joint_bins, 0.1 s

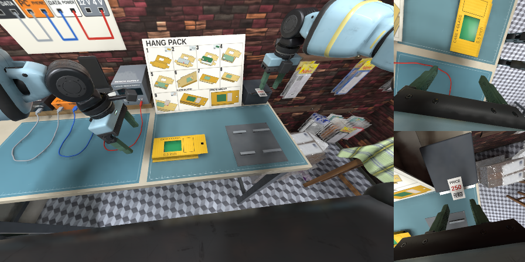R joints 134 35 -117 55 112 -85 16, 644 -360 128, 0 0 -100, 0 -100 0, 48. L joints 143 45 -121 113 110 -63 -31, 464 182 91, 0 -21 -98, -100 0 0, 97. Torso joints 407. Base. Head -6 52. Camera 188 -8 445, 61 -7 -79, -11 -99 0

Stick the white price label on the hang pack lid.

125 128 129 127 127 130 127 112 128 128 128 128 128 128 128 226 128 128 128 128 128 128
